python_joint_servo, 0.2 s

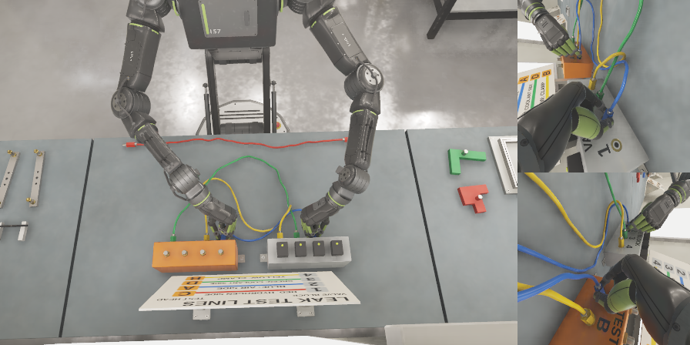R joints 61 18 -63 63 66 -40 -72, 681 -43 56, 70 -7 -71, 1 100 -8, 3, tips 19 34 124, 16 59 125, 7 45 62, -10 43 56, -22 42 51. L joints 67 34 -67 53 103 -48 -105, 686 227 57, 63 5 -78, 3 100 8, 2, tips 19 -36 123, 16 -61 126, 7 -45 63, -10 -43 56, -22 -42 51. Torso joints 450. Base. Camera 937 58 1140, -39 1 -92, 4 100 -1
right.servo_j([1.068, 0.317, -1.105, 1.100, 1.150, -0.697, -1.260])
right.gripper.move(0.003)
right.move_thumb(0.019, 0.034, 0.124)
right.move_index(0.016, 0.059, 0.125)
right.move_middle(0.007, 0.045, 0.062)
right.move_ring(-0.010, 0.043, 0.056)
right.move_little(-0.022, 0.042, 0.051)
left.servo_j([1.164, 0.596, -1.178, 0.925, 1.795, -0.836, -1.832])
left.gripper.move(0.002)
left.move_thumb(0.019, -0.036, 0.123)
left.move_index(0.016, -0.061, 0.126)
left.move_middle(0.007, -0.045, 0.063)
left.move_ring(-0.010, -0.043, 0.056)
left.move_little(-0.022, -0.042, 0.051)
torso.move(0.450)
base.move(0.000, 0.000, 0.000)

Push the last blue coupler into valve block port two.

right.servo_j([1.070, 0.334, -1.132, 1.138, 1.120, -0.683, -1.203])
right.gripper.move(0.000)
right.move_thumb(0.020, 0.069, 0.106)
right.move_index(0.023, 0.024, 0.106)
right.move_middle(0.006, 0.044, 0.063)
right.move_ring(-0.010, 0.042, 0.056)
right.move_little(-0.021, 0.042, 0.051)
left.servo_j([1.156, 0.624, -1.187, 0.986, 1.773, -0.808, -1.786])
left.gripper.move(0.000)
left.move_thumb(0.021, -0.070, 0.105)
left.move_index(0.023, -0.023, 0.105)
left.move_little(-0.022, -0.041, 0.051)
